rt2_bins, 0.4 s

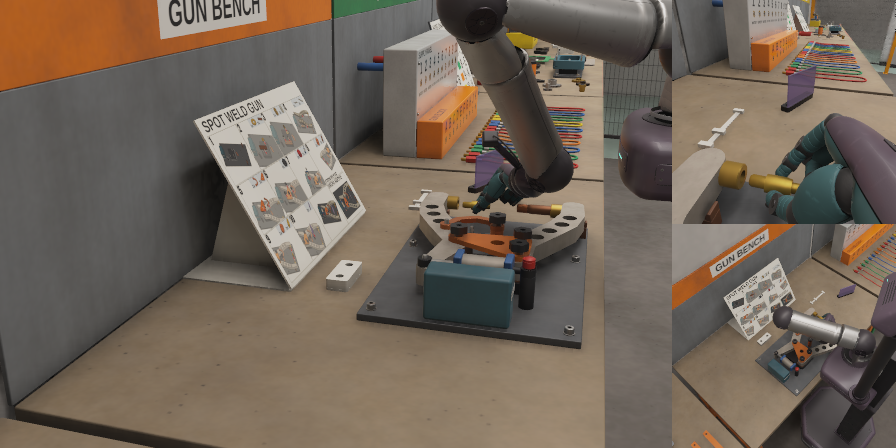R 392 -188 50, 61 -24 -75, -6 -96 26, 4, tips 15 34 124, 15 62 126, 6 45 63, -10 43 56, -22 42 51. Base. Camera 192 1223 487, 31 -89 -32, -95 -32 -1

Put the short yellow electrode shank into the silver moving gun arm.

0 137 128 129 127 126 128 255 128 128 128 128 128 128 128 128 128 128 128 128 128 128 128 128 128 128
